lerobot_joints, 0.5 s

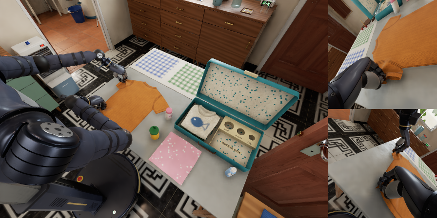R joints 29 -2 -86 97 -7 -90 75, 333 154 15, 0 0 -100, 97 23 0, 0, tips 15 48 121, 24 57 125, 4 59 125, -12 53 122, -28 55 109. L joints 46 37 -57 67 86 -52 -51, 593 203 16, 0 0 -100, -47 88 0, 0, tips 19 -51 120, 16 -61 126, 4 -51 122, -12 -52 122, -28 -54 109. Torso joints 742. Base. Camera 125 -494 765, 47 33 -82, 57 -82 -1
{"right_j1.pos": 29.0, "right_j2.pos": -1.9, "right_j3.pos": -86.2, "right_j4.pos": 96.9, "right_j5.pos": -6.9, "right_j6.pos": -90.2, "right_j7.pos": 74.5, "right_grip.pos": 0, "right_thumb_x.pos": 14.5, "right_thumb_y.pos": 48.1, "right_thumb_z.pos": 120.7, "right_index_x.pos": 24.1, "right_index_y.pos": 56.9, "right_index_z.pos": 125.2, "right_middle_x.pos": 3.9, "right_middle_y.pos": 58.8, "right_middle_z.pos": 124.6, "right_ring_x.pos": -12.1, "right_ring_y.pos": 52.5, "right_ring_z.pos": 121.8, "right_little_x.pos": -27.5, "right_little_y.pos": 55.0, "right_little_z.pos": 109.3, "left_j1.pos": 45.6, "left_j2.pos": 36.7, "left_j3.pos": -57.2, "left_j4.pos": 67.5, "left_j5.pos": 85.6, "left_j6.pos": -52.4, "left_j7.pos": -50.6, "left_grip.pos": 0, "left_thumb_x.pos": 19.4, "left_thumb_y.pos": -50.7, "left_thumb_z.pos": 119.8, "left_index_x.pos": 15.6, "left_index_y.pos": -61.4, "left_index_z.pos": 125.5, "left_middle_x.pos": 3.8, "left_middle_y.pos": -50.6, "left_middle_z.pos": 121.8, "left_ring_x.pos": -12.1, "left_ring_y.pos": -52.0, "left_ring_z.pos": 121.6, "left_little_x.pos": -27.8, "left_little_y.pos": -54.0, "left_little_z.pos": 109.4, "t1.pos": 741.8, "forward.pos": 0.0, "left.pos": 0.0, "turn_left.pos": 0.0}

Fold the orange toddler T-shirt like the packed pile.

{"right_j1.pos": 28.6, "right_j2.pos": -0.2, "right_j3.pos": -85.3, "right_j4.pos": 100.2, "right_j5.pos": -7.0, "right_j6.pos": -89.5, "right_j7.pos": 75.3, "right_grip.pos": 0, "right_thumb_x.pos": 20.2, "right_thumb_y.pos": 75.4, "right_thumb_z.pos": 103.7, "right_index_x.pos": 19.5, "right_index_y.pos": 36.5, "right_index_z.pos": 115.4, "right_middle_x.pos": 4.6, "right_middle_y.pos": 48.1, "right_middle_z.pos": 119.9, "right_ring_x.pos": -12.1, "right_ring_y.pos": 53.2, "right_ring_z.pos": 121.8, "right_little_x.pos": -27.5, "right_little_y.pos": 55.0, "right_little_z.pos": 109.3, "left_j1.pos": 47.7, "left_j2.pos": 37.7, "left_j3.pos": -59.0, "left_j4.pos": 71.7, "left_j5.pos": 81.0, "left_j6.pos": -54.1, "left_j7.pos": -44.1, "left_grip.pos": 0, "left_thumb_x.pos": 20.3, "left_thumb_y.pos": -74.2, "left_thumb_z.pos": 104.5, "left_index_x.pos": 20.0, "left_index_y.pos": -36.7, "left_index_z.pos": 115.8, "left_middle_x.pos": 4.3, "left_middle_y.pos": -47.4, "left_middle_z.pos": 120.0, "left_ring_x.pos": -12.1, "left_ring_y.pos": -51.8, "left_ring_z.pos": 121.6, "left_little_x.pos": -27.7, "left_little_y.pos": -53.9, "left_little_z.pos": 109.4, "t1.pos": 741.6, "forward.pos": 0.0, "left.pos": 0.0, "turn_left.pos": 0.0}
